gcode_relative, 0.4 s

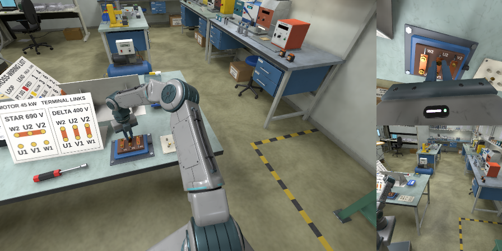R 677 56 76, 0 0 -100, 5 -100 0, 12. Base. Camera -5 108 722, 63 -38 -68, -51 -86 0

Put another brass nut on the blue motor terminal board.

G91 G1 X-0.4 Y1.2 Z-0.5 A0.5 B-0.1 C-18.0 S0.0
